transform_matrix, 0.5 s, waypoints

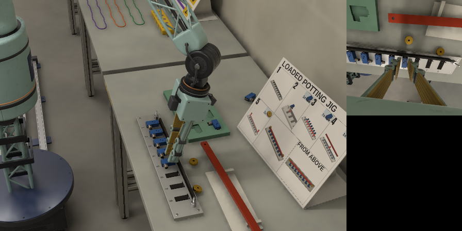R 540 -688 911, -24 0 -97, -3 -100 0, 26. Base. Camera 179 -1823 1957, 24 76 -60, 96 -29 2
matrix: 0.970 -0.028 -0.243 0.540 -0.028 -1.000 0.003 -0.688 -0.243 0.004 -0.970 0.911; gripper: 0.026
base: 0.000 0.000 0.000

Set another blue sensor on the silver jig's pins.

matrix: 0.884 -0.432 -0.178 0.577 -0.425 -0.902 0.078 -0.633 -0.194 0.007 -0.981 0.935; gripper: 0.037
